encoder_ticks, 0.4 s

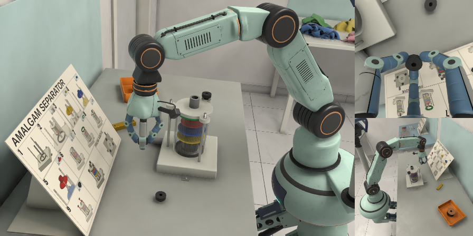R joints -19 22 73 -4 74 -11, 516 170 139, 1 1 -100, 87 50 1, 23, tips 0 -19 146, 17 10 146, -17 10 146. Torso joints 155. Base. Camera 487 968 685, -6 -86 -51, -100 3 7
1834,2297,2876,2007,2892,1927,23,0,-19,146,17,10,146,-17,10,146,155,0,0,2048

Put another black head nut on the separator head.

1859,2233,2828,2014,3006,1458,8,0,-3,138,-2,-1,135,2,-1,135,155,0,0,2048
